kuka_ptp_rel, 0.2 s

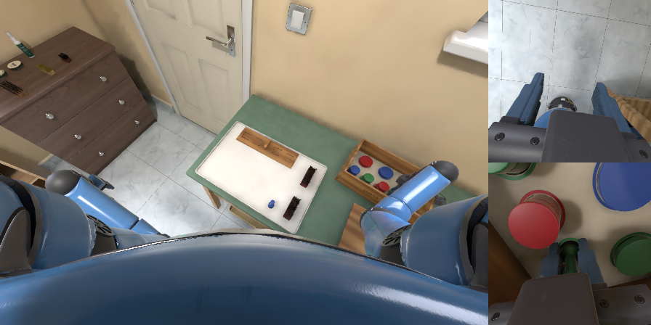R joints 56 27 67 0 -94 -100, 369 -641 29, 0 0 -100, 70 -72 0, 24. L joints 57 1 117 0 -101 0, 299 559 116, 16 25 -95, 84 -54 0, 66. Torso joints 671. Base. Camera 93 2 817, 46 1 -89, 3 -100 0

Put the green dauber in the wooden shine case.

R: PTP_REL {A1 -0.05, A2 0.20, A3 -0.62, A4 0.00, A5 0.37, A6 0.05}
R: GRIP(34.2)
L: PTP_REL {A1 -0.10, A2 -0.02, A3 0.06, A4 -0.06, A5 -0.03, A6 0.07}
